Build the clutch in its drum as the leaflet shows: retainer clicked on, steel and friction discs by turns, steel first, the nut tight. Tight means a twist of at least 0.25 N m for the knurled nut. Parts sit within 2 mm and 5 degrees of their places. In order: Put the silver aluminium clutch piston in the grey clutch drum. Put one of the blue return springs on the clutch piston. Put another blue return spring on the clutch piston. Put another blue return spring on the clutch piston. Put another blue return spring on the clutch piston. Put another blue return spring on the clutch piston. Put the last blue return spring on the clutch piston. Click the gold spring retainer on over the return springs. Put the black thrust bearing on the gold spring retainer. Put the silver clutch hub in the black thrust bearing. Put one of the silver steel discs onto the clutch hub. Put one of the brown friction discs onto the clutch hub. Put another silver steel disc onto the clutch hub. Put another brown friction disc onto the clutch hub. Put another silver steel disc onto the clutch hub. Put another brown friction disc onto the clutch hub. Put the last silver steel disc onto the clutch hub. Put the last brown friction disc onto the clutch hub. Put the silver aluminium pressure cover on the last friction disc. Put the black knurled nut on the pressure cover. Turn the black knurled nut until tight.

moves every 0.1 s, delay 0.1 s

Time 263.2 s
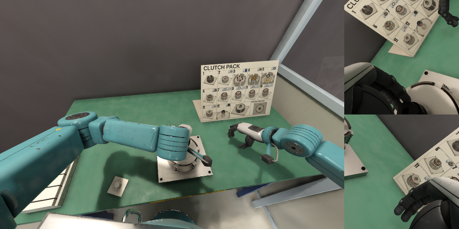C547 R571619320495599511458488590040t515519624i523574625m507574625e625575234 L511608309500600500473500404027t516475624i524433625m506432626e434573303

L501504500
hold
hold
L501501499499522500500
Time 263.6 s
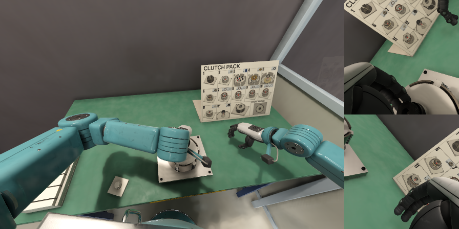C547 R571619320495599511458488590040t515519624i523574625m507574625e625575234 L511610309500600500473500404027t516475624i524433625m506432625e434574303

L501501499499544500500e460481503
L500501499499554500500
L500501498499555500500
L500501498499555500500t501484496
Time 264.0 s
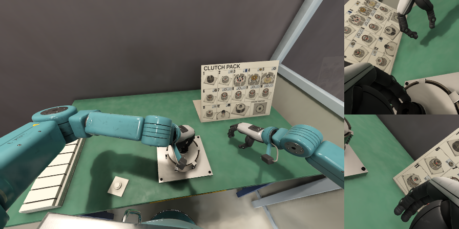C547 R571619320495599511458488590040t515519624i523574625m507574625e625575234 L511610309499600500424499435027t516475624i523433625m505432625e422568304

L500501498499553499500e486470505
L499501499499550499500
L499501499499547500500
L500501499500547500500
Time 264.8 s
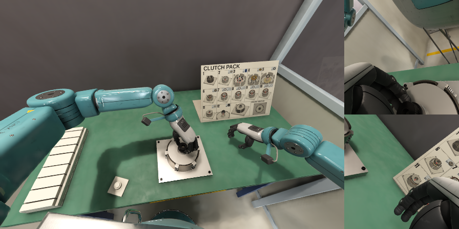C547 R571619320495599511458488590040t515519624i523574625m507574625e624576234 L511610309501600500427500568027t515475624i523433625m506432625e425557308

L499500500500555501500e554493505
L499500500500556500500e553486502
L499500500500556500500
L499500500501555501500
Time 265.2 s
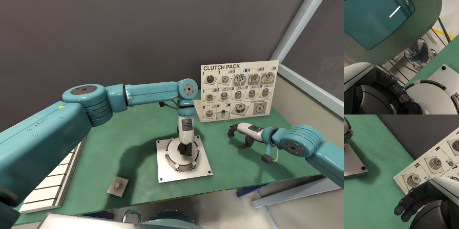C547 R571619320495599511458488590040t515519624i523574625m507574625e624576234 L511610309501600499498501600027t515475624i523433625m506432625e446555310

L499500500501555501500e542489493
L499500500501545501500
L499500501501525501500
Lt500484496i500506499
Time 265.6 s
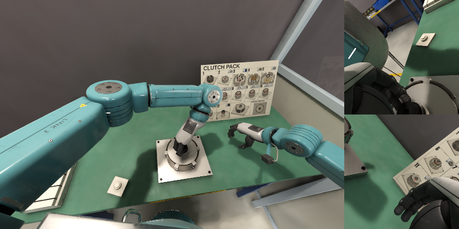C547 R571619320495599511458488590040t515519624i523574625m507574625e624575234 L511610309500600499561501579027t516475624i523433625m506432625e463551307

hold
hold
L499500500500498500500t500487497i499505499m500508497
L499500500500496500500t500495499i500502499m500503499
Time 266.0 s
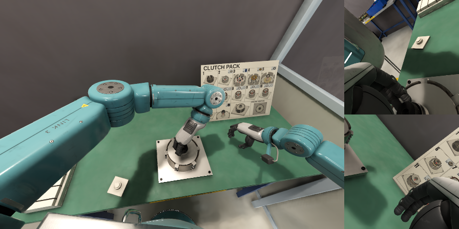C547 R571619320495599511458488590040t515519624i523574625m507574625e624575234 L511610309500600500564500577027t515475624i524433625m506432625e464551307

L500500500500494500500t501500500i500499500m500499500
L500500500500490500500t501501500i500498500
L500500500501474500500t501502500i500498500m500498500
L500500500501457500500t501502500i500497500m500497500e468506506
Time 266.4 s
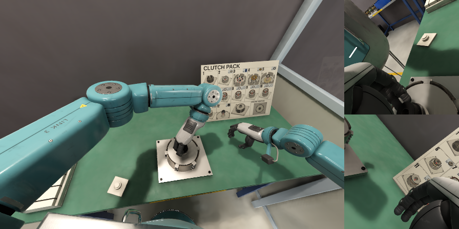C547 R571619320495599511458488590040t515519624i523574625m507574625e624575234 L511610309500600500553500585031t514477625i524432625m506431625e463551307

L499500500500448499500t501504500i500495500m500495500
L500500500500447499500t500502500e453507506
L501500499500447500500
L501500499499446500500m501500500e449504500
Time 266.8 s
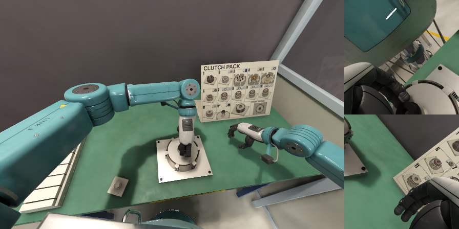C547 R571619320495599511458488590040t515519624i523574625m507574625e625575234 L511610309499600501483499599038t515480625i524427625m506426626e448554310

L500500500499446499500
L500500500500447499500
L500500500500448499500
L501499500500450499500e465489494
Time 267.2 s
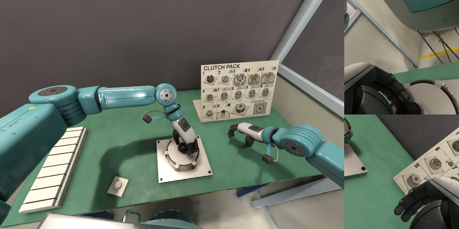C547 R571618320495599511458488590040t515519624i523574625m507574625e625575234 L511610309499600500419499559038t515480625i524427625m507427625e428555309

L501499500500453499500
L500500499500456499500e482497495
L500500499500457499500
L500500499500455500500
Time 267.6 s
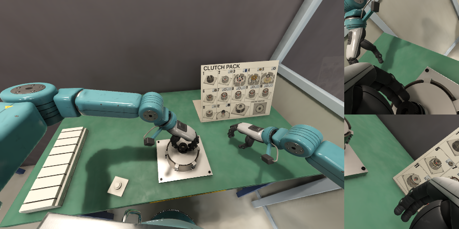C547 R571619320495599511458488590040t515519624i523574625m507574625e625575234 L511610309499600500400499497038t515480625i524427625m507427625e416552307

L501499501500453500500
L502500501501450499500
L501500501501448500500
L500500501501446500500
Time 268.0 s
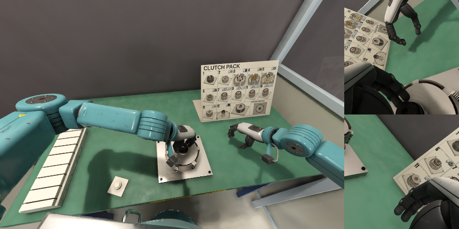C547 R571618320495599511458488590040t515519624i523574625m507574625e625575234 L511610309500600500425500434038t515480625i524427625m507427625e419559306

L500500501501446500500
L500500501500446501500e552513500
L500500500500446501500e554493504
L500500500500447502500e554466510
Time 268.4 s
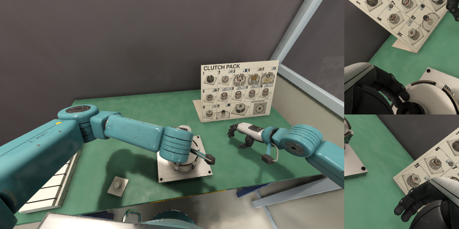C547 R571619320495599511458488590040t515519624i523574625m507574625e625575234 L511610309501600499492499400038t515480625i524427625m507427625e436569306

L500500500500450502500e549451511
L499499501501467502500e533463506
L499499501501486501500
L499499500
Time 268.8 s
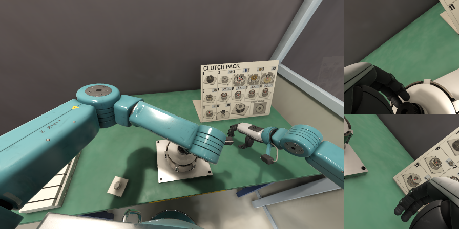C547 R571619320495599511458488590040t515519624i523574625m507574625e624575234 L511610309500600500547500412038t515480625i524427625m507427625e454554309

hold
hold
hold
Lt500497500i500502500m500503500
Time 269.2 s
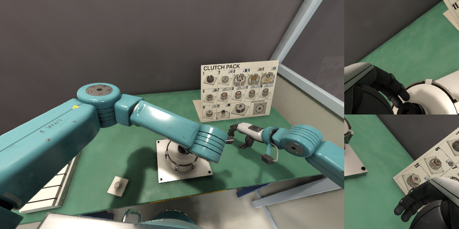C547 R571619320495599511458488590040t515519624i523574625m507574625e624575234 L511610309500600500548500412038t515480625i524427625m507427625e455554309

Lt500494500i500505500m500505500
Li500505500m500506500
Lt500499500i500505500m500506500
Lt500501500i500505500m500506500
Li500505500m500501500
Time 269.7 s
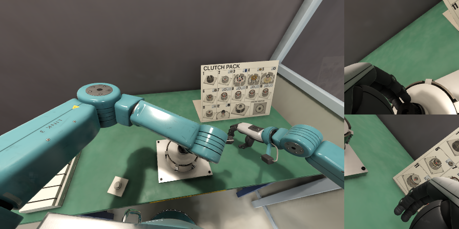C547 R571619320495599511458488590040t515519624i523574625m507574625e624575234 L511610309500600500548500412030t515477625i524432625m507432626e455554309

Li500506500m500500499
Lt501492498i499502499m500504498
Lt501486497i499504498m499507497
Lt501486497i499505498m499508498
L500501499500502500500t501488498
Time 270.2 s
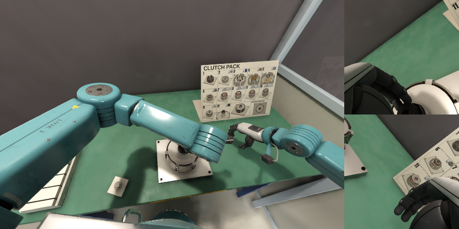C547 R571619320495599511458488590040t515519624i523574625m507574625e625575234 L511610309500600500548500412028t515477624i524435625m506433625e455554309

L500501500500520500500e489478506
L501501500499540500500t501488497
L500501500499552500500t501486497i499506498m500509497
L500501499499554500500t501484496i499507498
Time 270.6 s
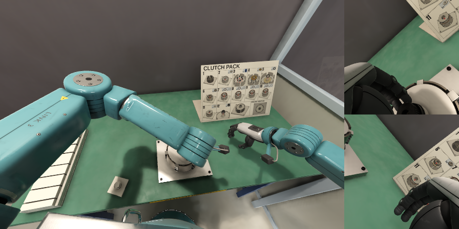C547 R571619320495599511458488590040t515519624i523574625m507574625e625575234 L511610310500600500512500401027t515476624i524435625m506433626e451547311

L500501499499555500500t500483496m500510496
L500501499499555500500e452482498
L499501499499555500500
L499501499499554500500e468475494
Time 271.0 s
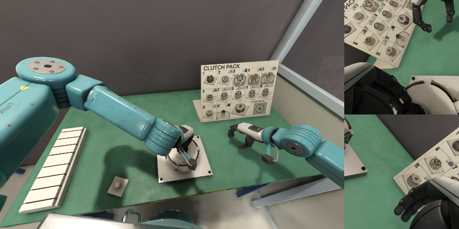C547 R571619320495599511458488590040t515519624i523574625m507574625e625575234 L512610309499600500438500421027t515476624i524435625m506433626e432540312

L499501499499550500500
L499502498499544500500e502461496
L499502498499538499500
Re500499500 L499501500499528499500e526459496
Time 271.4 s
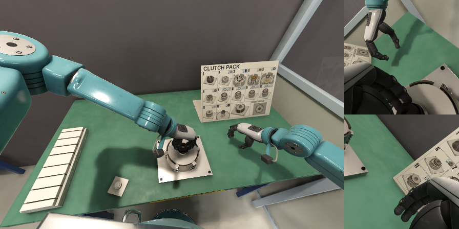C547 R571619320495599511458488590040t515519624i523574625m507574625e624576234 L511611309499600500402499479027t514476624i524435625m506432626e425528310

L500501502500519500500e506493500
L500501502500515501500e488520503
L499500501500515501500
L499501501500515500500e485530502
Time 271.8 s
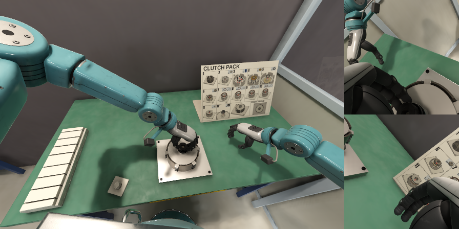C547 R571619320495599511458488590040t515519624i523574625m507574625e625575234 L512610309500600500400500507027t515476624i524435625m506433626e428522310

L499501500500515500500e489534502
L499501500500519501500e492537501
L499501501500532501500t500487497m500509497e502542501
L499501501500545501500t501484496m500511496
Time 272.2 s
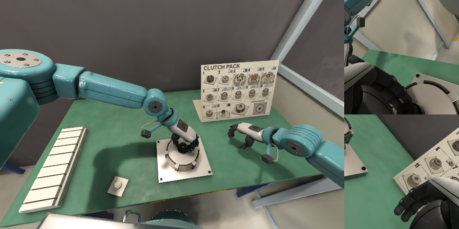C547 R571618320495599511458488590040t515519624i523574625m507574625e625575234 L511610309500600500406500533027t515476624i524435625m506433626e423536310

L499501501500552500500t500484496i498508498
L499501501500554500500
L499501501500555500500e550506503
L500501501500555501500
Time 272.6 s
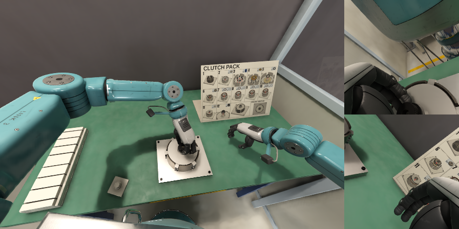C547 R571619320495599511458488590040t515519624i523574625m507574625e625575234 L511610309501600500452501588027t515476624i524435625m506433626e434548311

L500501501501555501500
L500501501501555500500
L500501501501555500500
L500500501501551501500
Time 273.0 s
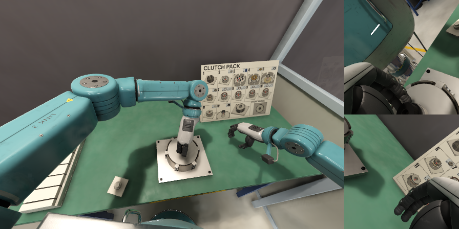C547 R571618320495599511458488590040t515519624i523574625m507574625e625575234 L511610309501600499529501596027t515476624i524435625m506433626e455548310

L501500501501533501500
hold
L500500500502503500500
hold
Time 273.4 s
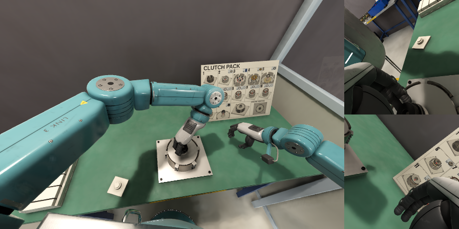C547 R571618320495599511458488590040t515519624i523574625m507574625e625575234 L511610309500600499563501577027t515476624i524435625m506433626e465548307

L501500500501500500500t500487497i499506498m500509497
Lt500489498i499505499m500508498
Lt500492498i499504499m500506498
L500500500500498500500t500497499i500502499m500502499
L500501500500496500500t500501500i500500499m500499500
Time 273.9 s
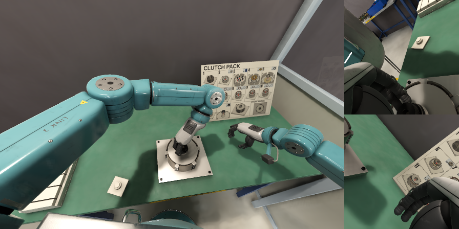C547 R571618320495599511458488590040t515519624i523574625m507574625e625575234 L511610309500600500563500577028t515476624i524434625m506433626e465548307

L501501500500494500500t500501500i500499500m500498500
L501500500500490500500t500501500i500498500m500498500
L500500500501474500500t500502500i500498500m500497500
L500500500501458500500t500504500i500494500m500494500e469505507
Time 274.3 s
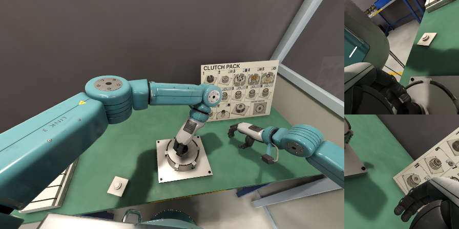C547 R571618320495599511458488590040t515519624i523574625m507574625e625575234 L511610309500600500553500585032t514478624i524432625m506431626e463548308

L499500500500449499500t500502500i499494500
L500500500500447499500i500496500m500498499e453504506
L500500500499446500500i500499500
L500500500499446500500t501499500e449500501
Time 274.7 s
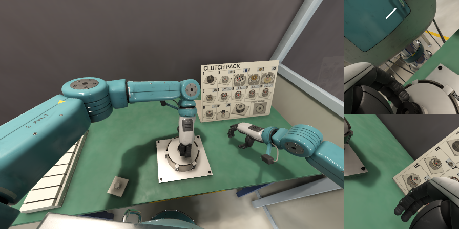C547 R571619320495599511458488590040t515519624i523574625m507574625e625575234 L511610309500600501483499599039t514481624i524426625m506426625e448551311

L500501500500446499500
L500500500500447499500
L500499499500450499500e461488495
L500500500500454499500e472476497
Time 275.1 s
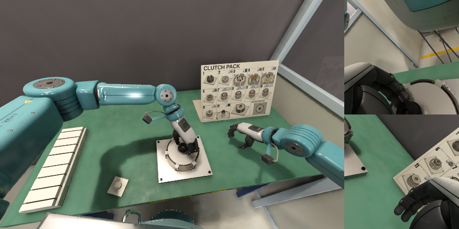C547 R571619320495599511458488590040t515519624i523574625m507574625e625575234 L511610309499600500419499559038t515480624i524427625m506427625e428550310

L500500500500458499500
L500500500500463499500
L500499499500467500500e496481499
L500500499499467500500
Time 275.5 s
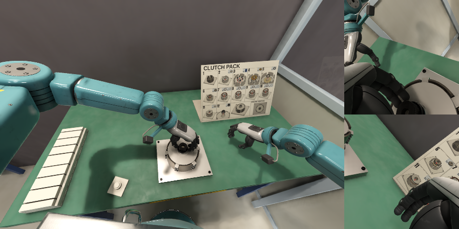C547 R571618320495599511458488590040t515519624i523574625m507574625e625575234 L511610309500600501400499505038t515480624i524427625m506427625e419540309

L500500499499463500500
L501500500500460500500
L501499502501455500500e511524502
L501499502501450499500
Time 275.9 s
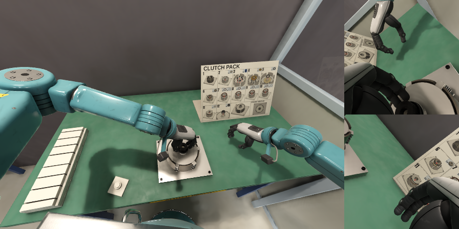C547 R571619320495599511458488590040t515519624i523574625m507574625e625575234 L511611309499600499411499454038t515480624i524427625m506427625e419544309

L501499501501446499500
L501500501501446500500e545521503
L500500501501446501500
L500500501500446501500e551517498
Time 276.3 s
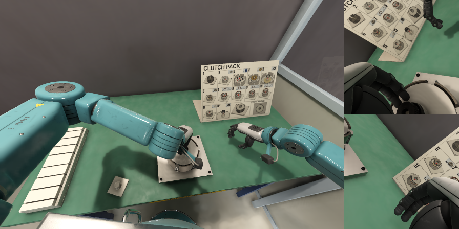C547 R571619320495599511458488590040t515519624i523574625m507574625e625575234 L511610309501600500467500406038t515480624i524427625m506427625e431554310

L499501499500446501500e552502498
L499501500500447502500e551484499
L500499500501462502500e536482499
L500499500500482501500
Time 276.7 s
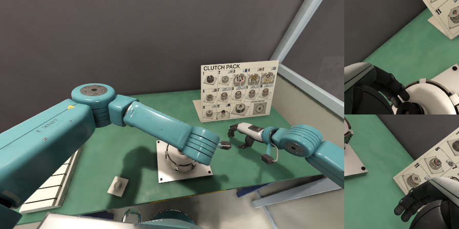C547 R571619320495599511458488590040t515519624i523574625m507574625e624575234 L511610309501600500540500408038t515480624i524427625m506427625e451555310

hold
hold
hold
Lt500496500i500503500m500503500
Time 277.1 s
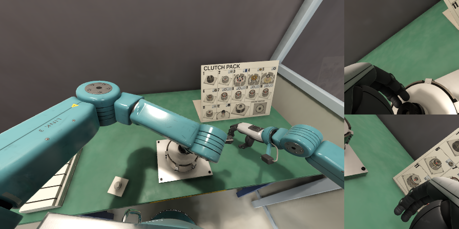C547 R571619320495599511458488590040t515519624i523574625m507574625e625575234 L511610309500600500548499412038t515480624i524427625m506427625e455553309

Lt500495500i500504500m500504500
Li500504500m500504500
Lt500501500i500504500m500504500
Li500504500m500504500
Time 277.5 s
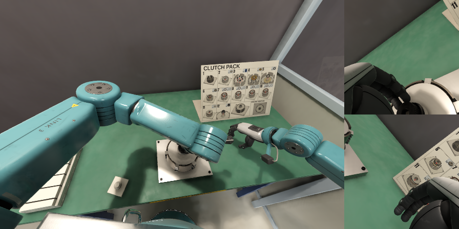C547 R571619320495599511458488590040t515519624i523574625m507574625e625575234 L511610309500600500548500412031t515477624i524431625m506431625e455553309

Li500504500m500504500
Li500504500m501500500
Lt500498500i499500500m500501500
Lt500491499i499502499m500503499
Lt501486497i499505498m500506498
L500500499500506500500t501484496i499508498m500508497e499489502
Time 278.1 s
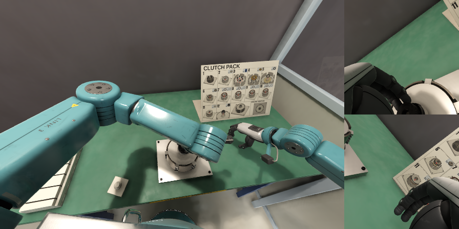C547 R571619320495599511458488590040t515519624i523574625m507574625e625575234 L511610309500600500548500412029t515477624i523434625m506433625e455553309

L500500500500526500500e488474506
L500501500500545500500i499508498m500510496
L500500500500553500500m500510497
L500500499499554500500
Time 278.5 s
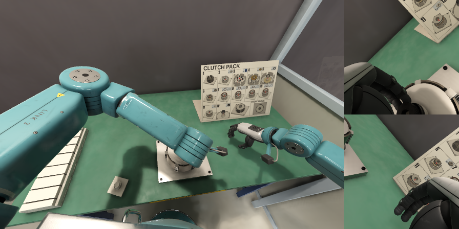C547 R571619320495599511458488590040t515519624i523574625m507574625e625575234 L511610309500600500506500400027t516476624i524435625m507433625e450545311

L500500499499554500500
L500501499499555500500e453481497
L500501499499555500500
L499501499499554500500e473473494
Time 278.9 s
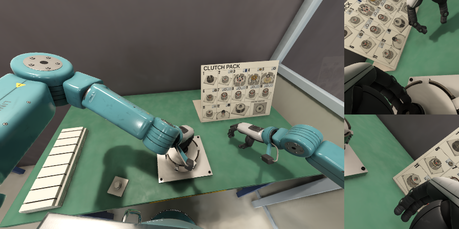C547 R571619320495599511458488590040t515519624i523574625m507574625e625575234 L512610309499600500434500425027t516476624i524435625m507433626e431538312

L499501498499550499500
Re500500500 L499502497498545500500e514452495
L499501498498534500500
L500501500500520500500
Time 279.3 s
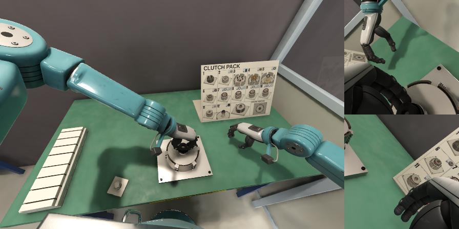C547 R571619320495599511458488590040t515519624i523574625m507574625e625575234 L512610308500600500401500485027t514476624i524435625m507432626e427523309

L501501501501511499500e539463490
L500500501500509500500
L500499501499509501500e531478490
L499500501499509501500e514493496
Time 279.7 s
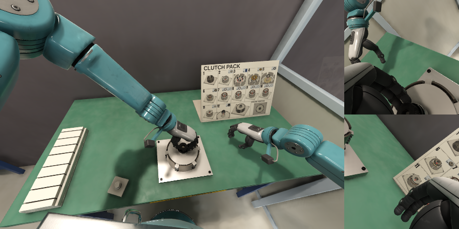C547 R571619320495599511458488590040t515519624i523574625m507574625e624575234 L512610309501600500400501504027t515477624i524435625m507433626e442507306

L499500500500510501500e507499499
L499500500500510501500
L499500500500510501500e503500500
L499500500500510500500
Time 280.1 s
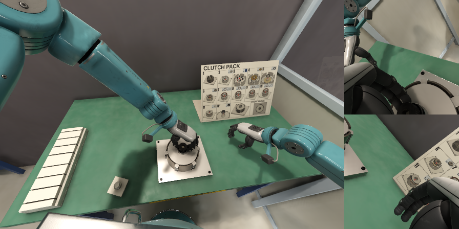C547 R571619320495599511458488590040t515519624i523574625m507574625e624575234 L511610309500600500402500518027t516476624i524435625m507433626e446506304

L499500500500511500500
L500500500500524500500e507508503
L500500500500542500500e508519507
L500500500500552500500e508531511
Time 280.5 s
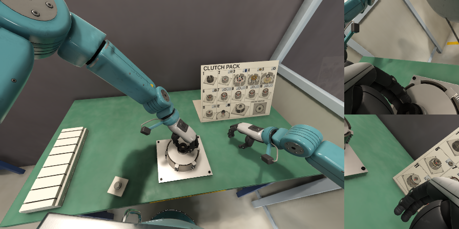C547 R571619320495599511458488590040t515519624i523574625m507574625e624575234 L511610309501600499410501544027t515476624i524435625m507433626e447508305

L500500500501554500500e508538512
L499500500501555500500e512544510
L499500500501555500500e517544506
L499500501500555500500e525544502
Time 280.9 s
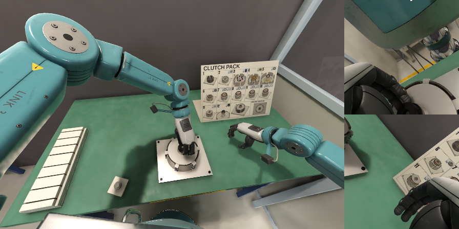C547 R571619320495599511458488590040t515519624i523574625m507574625e625575234 L511610309500600500468500595027t516476624i524435625m507433626e451523310

L500501501500554500500e528540497
L500501501501554500500e528535494
L500500501501553500500e525530492
L500500501501537500500e518520495
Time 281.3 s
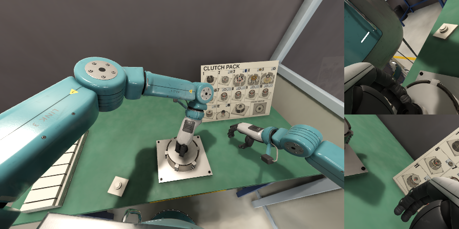C547 R571619320495599511458488590040t515519624i523574625m507574625e625575234 L511611309500600500544500590027t516476624i524435625m507433626e461539309

L500500501501516500500t500485497i499506499m499510496
hold
hold
L501500500500500500500
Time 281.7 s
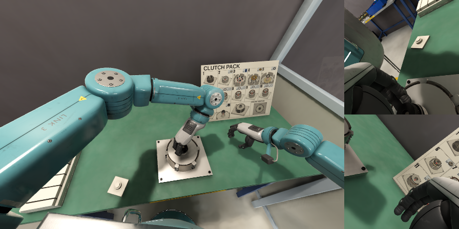C547 R571619320495599511458488590040t515519624i523574625m507574625e625575234 L511610309500600500564500577027t515476624i523435625m506433626e465544308

hold
hold
hold
Le504490500
Le507481499
